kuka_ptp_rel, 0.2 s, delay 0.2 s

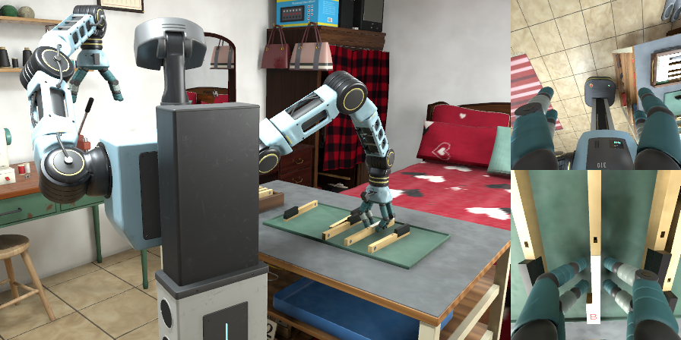R joints 28 135 -100 94 -31 42 94, 36 -670 25, 0 0 -100, 98 21 0, 19, tips 19 -18 131, 19 18 131, -19 18 131, -19 -18 131. L joints 139 2 -111 42 -44 115 -49, 475 60 429, 0 0 -100, 0 -100 0, 112, tips 19 66 131, 19 -66 131, -19 -66 131, -19 66 131. Torso joints 614. Base. Camera -874 406 520, 81 -54 -23, -56 -83 0

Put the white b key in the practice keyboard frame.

R: GRIP(7.1)
R: SET_thumb({thumb_x 0.0, thumb_y 1.3, thumb_z 0.0})
